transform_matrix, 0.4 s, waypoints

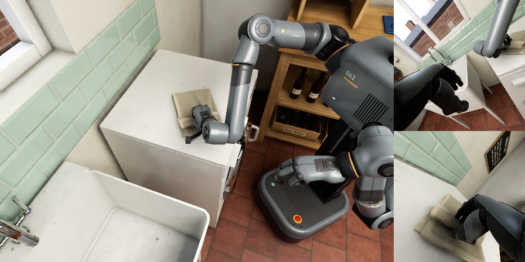R 569 -302 38, -8 -40 -91, -17 -90 41, 26, tips 17 26 123, 25 68 124, 6 68 124, -13 41 67. L 479 121 203, 22 -13 -97, -84 48 -26, 38, tips 17 -19 124, 26 -74 125, 6 -74 125, -13 -40 67. Camera 832 294 825, -24 -56 -80, -91 42 -2
right matrix: 0.983 -0.168 -0.076 0.569 -0.184 -0.896 -0.403 -0.302 -0.001 0.410 -0.912 0.038; gripper: 0.026; thumb: 0.017 0.026 0.123; index: 0.025 0.068 0.124; middle: 0.006 0.068 0.124; ring: -0.013 0.041 0.067
left matrix: -0.494 -0.841 0.222 0.479 -0.870 0.477 -0.128 0.121 0.002 -0.257 -0.967 0.203; gripper: 0.038; thumb: 0.017 -0.019 0.124; index: 0.026 -0.074 0.125; middle: 0.006 -0.074 0.125; ring: -0.013 -0.040 0.067

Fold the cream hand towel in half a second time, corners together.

right matrix: 0.983 -0.177 -0.049 0.569 -0.183 -0.955 -0.234 -0.293 -0.005 0.239 -0.971 0.040; gripper: 0.029; thumb: 0.017 0.024 0.123; index: 0.026 0.070 0.124; middle: 0.006 0.070 0.124; ring: -0.013 0.040 0.066
left matrix: -0.494 -0.841 0.222 0.479 -0.870 0.477 -0.128 0.121 0.001 -0.257 -0.967 0.203; thumb: 0.017 -0.020 0.124; index: 0.026 -0.073 0.125
